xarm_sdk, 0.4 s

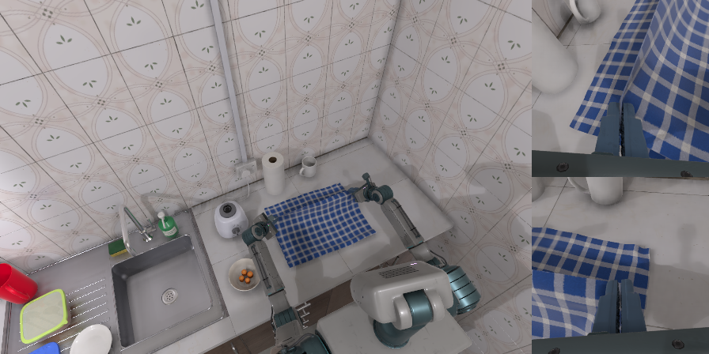R 686 -399 973, 74 15 -65, 21 -98 2, 2. L 708 12 973, 45 -69 -56, -88 -24 -41, 2. Camera -10 277 2236, 60 -20 -77, -41 -91 -8
right.set_servo_cartesian([686.3, -398.9, 972.6, 178.2, -49.1, 13.6])
right.set_gripper_position(17)
left.set_servo_cartesian([707.9, 11.6, 973.0, -144.0, -45.8, -102.2])
left.set_gripper_position(15)

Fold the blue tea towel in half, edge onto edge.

right.set_servo_cartesian([727.6, -401.8, 933.6, 178.6, -41.7, 21.4])
right.set_gripper_position(13)
left.set_servo_cartesian([754.4, 10.9, 934.5, -145.8, -39.6, -94.7])
left.set_gripper_position(0)
